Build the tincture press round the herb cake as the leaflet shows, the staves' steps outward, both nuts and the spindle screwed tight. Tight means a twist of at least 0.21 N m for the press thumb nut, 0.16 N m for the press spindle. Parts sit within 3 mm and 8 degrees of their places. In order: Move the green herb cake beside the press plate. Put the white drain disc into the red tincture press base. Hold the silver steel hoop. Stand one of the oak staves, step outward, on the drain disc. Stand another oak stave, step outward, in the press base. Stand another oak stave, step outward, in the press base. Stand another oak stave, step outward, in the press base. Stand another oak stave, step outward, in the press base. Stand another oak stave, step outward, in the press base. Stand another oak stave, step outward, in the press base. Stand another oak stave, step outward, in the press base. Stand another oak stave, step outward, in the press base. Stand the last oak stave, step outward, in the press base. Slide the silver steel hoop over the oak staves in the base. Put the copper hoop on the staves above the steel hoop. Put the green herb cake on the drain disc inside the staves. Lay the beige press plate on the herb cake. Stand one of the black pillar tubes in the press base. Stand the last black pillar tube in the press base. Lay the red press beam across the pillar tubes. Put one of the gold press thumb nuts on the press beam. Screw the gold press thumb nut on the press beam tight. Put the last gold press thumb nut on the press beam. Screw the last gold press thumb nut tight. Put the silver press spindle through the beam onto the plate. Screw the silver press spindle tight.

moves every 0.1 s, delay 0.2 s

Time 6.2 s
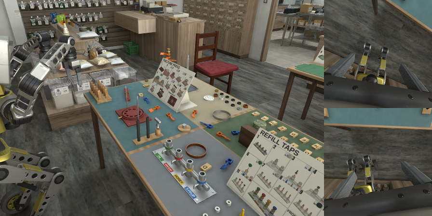C528 R380622551500600500571500430110e354601493 L320629612500600500572500430110e263607642

hold
R501498500500502499500 L500498502501500499500
R502495500501505496500 L499496505503500497500e492494499
R504491501503509493500 L498493510505500495500e485490498
R506488501503512491500 L497490513507500493500e480487497
R508486502504514491500 L497489515508500492500e477487496
R508485503504514490500 L497489515509500491500e476487496
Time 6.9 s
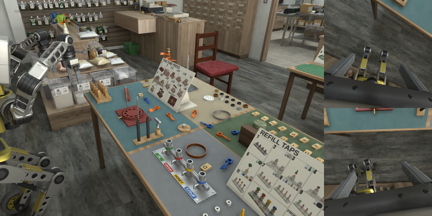C528 R381620552507600502564497424110e353600493 L320627615505600505572500430110e260605641

R507485503504514490500 L497489515509500491500e476488495
R506485502504514490500 L498488515508500492500
R506485501504514490500 L497488515508500492500
R507485500503515490500 L497489515509500492500
R506485500503515490500 L496489515509500491500e482496502
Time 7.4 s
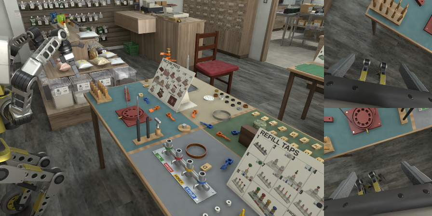C528 R385612553526597505542494409110e347597493 L318620623520596520571500430110e249599639

R507484501504514490500e493494503 L497488515508500491500
R507484501504514490500e499498504 L497487515508500492500
R507485501504514490500e502500505 L498487514508500492500
R507486500503514490500e504500505 L498488514509500492500
R508485500503514490500e505500506 L497488514509500492500
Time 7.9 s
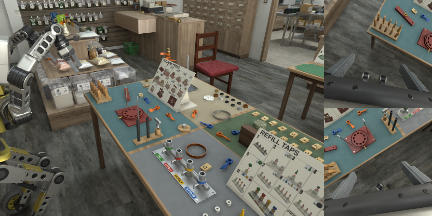C528 R389603553544590502515495401110e343593495 L316614631534587535571500430110e240598641

R507487500503512491500e505501506 L497490512507500493500
R504491500503509493500 L498492508505500494500
R502495500502505496500e503501502 L499495504
L500498501501500499500
R501500500
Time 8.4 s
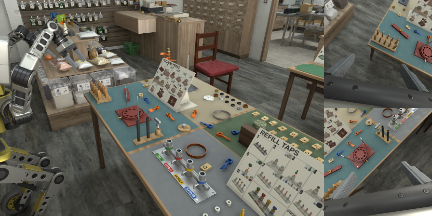C528 R391597553557582496493500400110e345593498 L315609637545577545571500430110e233598642

L500500500
hold
L500500500 B500500502
B502500509
B503500518
B505500527
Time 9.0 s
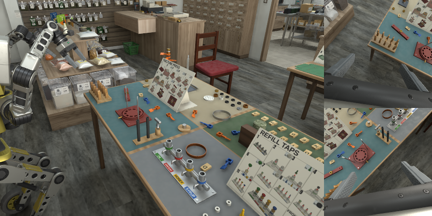C528 R392597554557582496493501400110e345594498 L315609637545577546572500430110e233598642

L499500501 B507500535
B508500544
R500500501 B509501551
B511501558
R500500501 B512501564
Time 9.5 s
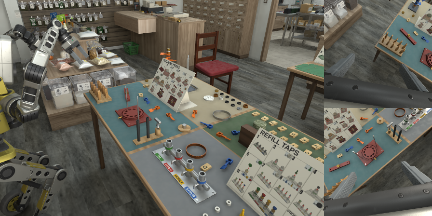C528 R392597572557582504506500400110e352594510 L305609646539577551580500440110e225598640

B513501570
B514501575
R499499501 L499500500 B514501579
L499500500500499500500 B515501581
R499500500 B515501583
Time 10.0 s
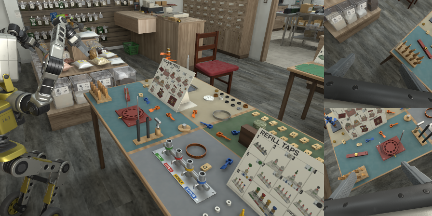C528 R386597609554582518530500405110e363593538 L283609658525577559592500461110e207598633

L500500500 B515501584
B515501584
B515501582
B515501580
B515501577
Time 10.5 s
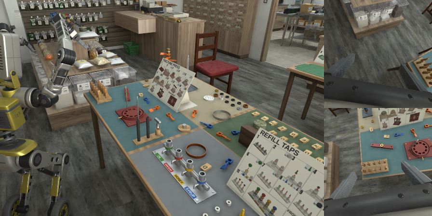C528 R366597650546582533558500418110e366593575 L254609666505577564600500492110e189598619

B514501573
B512501568
B511501563
B510500556
R501500500 B509500549
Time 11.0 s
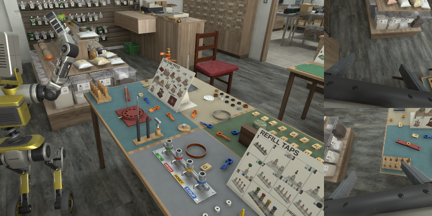C528 R339597680536582545578500437110e359593608 L227609665488577563598500519110e177598602

L501500500 B508500541
R501500499 L501500500 B506500533
B504500524
B503500515
R501500499 L501500500500501500500
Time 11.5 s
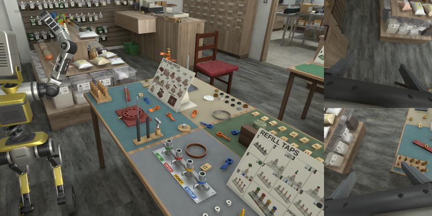C528 R320597694528582550587500450110e350593627 L212609661478577560594500535110e172598589

R501500500 B506500501
B516500499
B530500500
B542500500
L499501502 B551500500
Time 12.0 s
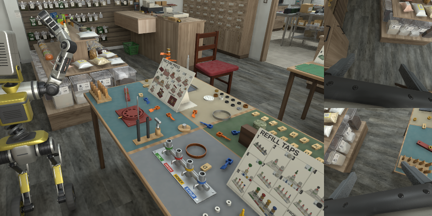C528 R317597698527582551588501452110e348594632 L209608664478577560594500535110e170598590

B558500500
B563500500
B565500500
B566500500
B564500500
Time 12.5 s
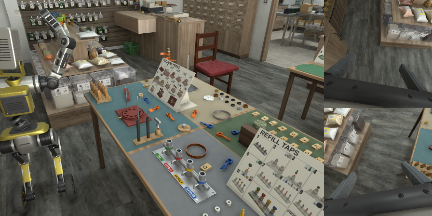C528 R307597726527582550588501452110e338594658 L198609692478577560594500535110e161598616

B559500500
B552500500
B543500500
B533500500
B522500500
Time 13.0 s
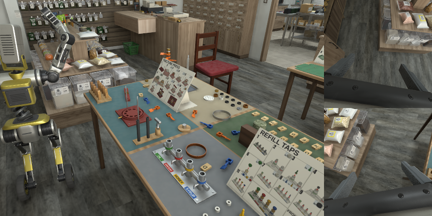C528 R295597756527582550587500452110e326594688 L187609721478577560594500535110e149598646

B510500500
B504500497
B507500491
B514500483
B522500475
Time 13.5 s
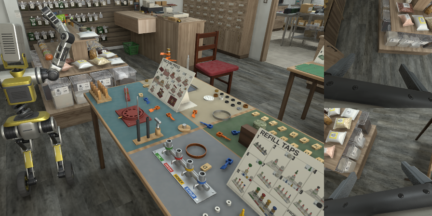C528 R293597763528582550587501451110e323594698 L185608729478577560594499535110e145598656

B528500468
R501500500 B534499461
B539498454
L501500501 B545498448
B550498443
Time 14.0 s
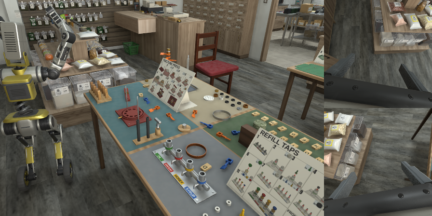C528 R302597769533582547581501442110e324594701 L190609748485577562597499524110e143598677

B554497437
R501501500 B558496432
R502501500500501500500 B562495427
R501500500 L501500501 B565495424
B567495420
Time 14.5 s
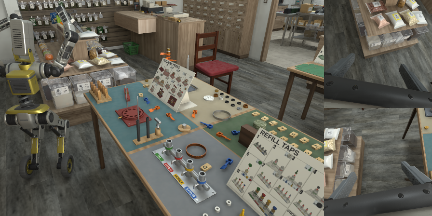C528 R322597780543582538566501425110e328594708 L208609785499577564600500501110e146598724

B569495418
B571495416
B573495415
B573494414
B573494414
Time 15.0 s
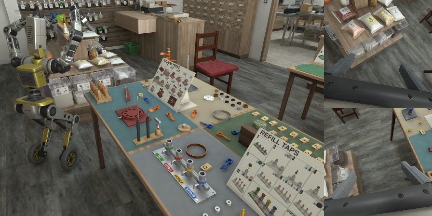C528 R351597786552582523540501408110e335594716 L244609825519577561596500472110e166598784

L501500499 B572494415
B571495417
B569495419
B567495421
B564495425
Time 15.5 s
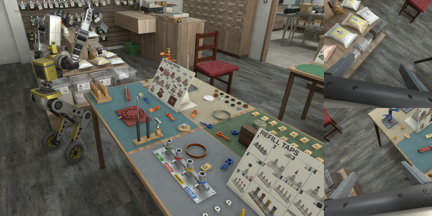C528 R382597784557582506509501400110e345594721 L292609853537577552582500443110e206598839

B560496429
B556497434
B552497439
R500500500 B548498444
B543498450
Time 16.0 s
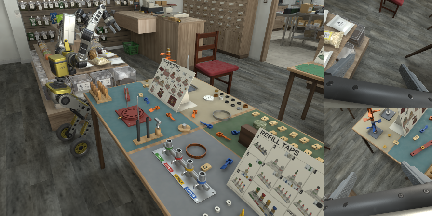C528 R406597774557582491483501401110e354594723 L338609864549577541565500424110e252598875

L499500500 B537499456
B531499463
R499500500 B525499471
B519499478
L499500500 B512500485
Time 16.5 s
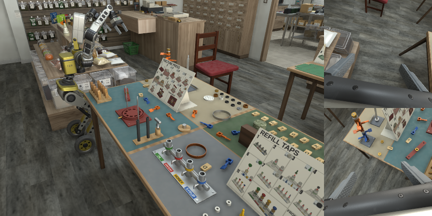C528 R420597764554582481467501406110e361594724 L367609865555577532551500414110e287598890

R499499501 L498499501 B506500493
R499499501 L498499501
hold
hold
hold
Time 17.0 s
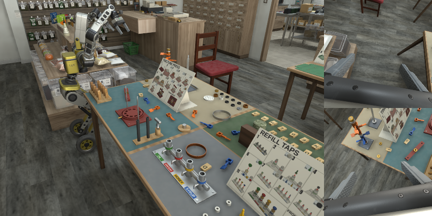C528 R423597763553582479463500407110e362593724 L374609865556577530548500412110e297598894

hold
B502500500
B506500500
B512500500
B518500500
B523500500
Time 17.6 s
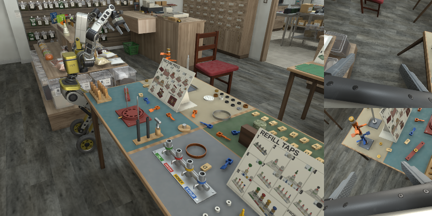C528 R424597763554582479463501407110e363593724 L375608866556577530548500412110e297598894

B529500500
B534500500
B539500500
B544500500
B548500500
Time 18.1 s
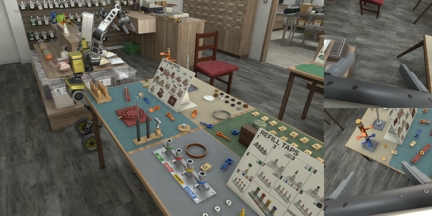C528 R437597770554582479463501407110e375593730 L388609873556577530548500412110e309598900

B553500500
B557500500
B560500500
B563500500
B567500500
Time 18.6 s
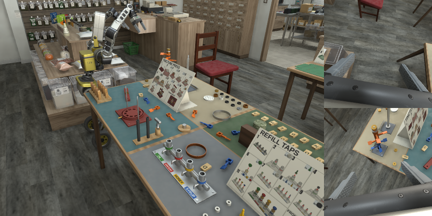C528 R461597784554582479463501407110e398593743 L412609886556577530548500412110e332598913

B570500500
B571500499
B573500499
B574500500
B576500500
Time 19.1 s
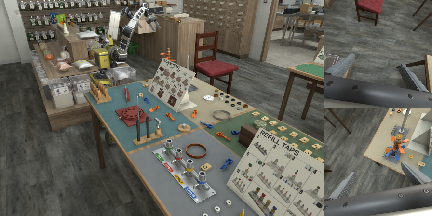C528 R493597801553582479463501407110e429593760 L444609904556577530548500412110e363598930

B576500500
B576500500
B576500500
B575500500
B573500500
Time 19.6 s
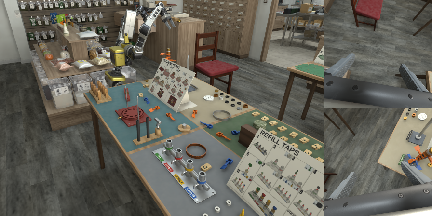C528 R528597820553582479463501407110e464593780 L479609923556577530548500412110e399598950

B572500500
B570500500
B567500500
B564500500
B561500500
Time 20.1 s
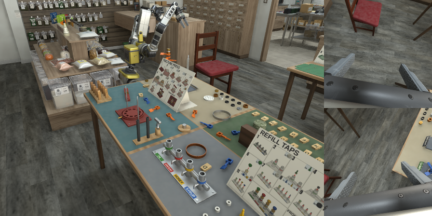C528 R562597839553582479463500407110e499593798 L513609942556577530548500412110e433598969

B558500500
B554500500
B550500500
B545500500
B540500500
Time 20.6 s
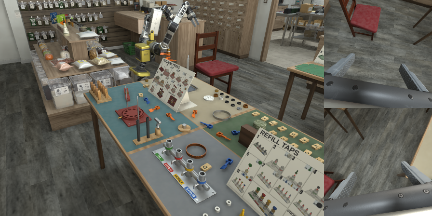C528 R589597854553582479463500407110e527593814 L540609957556577530548500412110e461598984

B535500500
B530500500
B524500499
B519500499
B513500500
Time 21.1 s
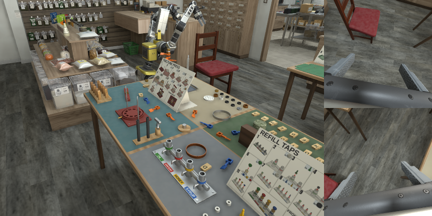C528 R606597863553582479463500407110e545593824 L557609966556577530548500412110e479598994

B508500501
B504500499
B504500495
B509500489
B516499482
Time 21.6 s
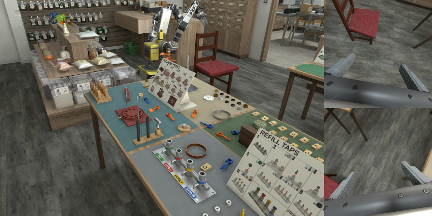C528 R610597865553582479463500407110e550593827 L562609968557577530547500412110e485598997

B522499474
B528499467
R500500499 B533499461
L501500500 B538499456
B543498450
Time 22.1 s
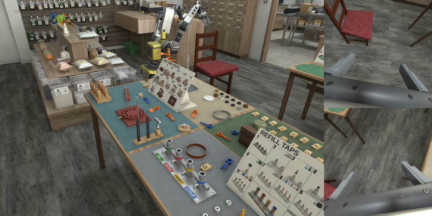C528 R616597859551582475455501411110e553593826 L577608966559577525539499408110e500598999

L501500499 B547498444
B551497439
B556497434
R500500499 B560496430
B563496426
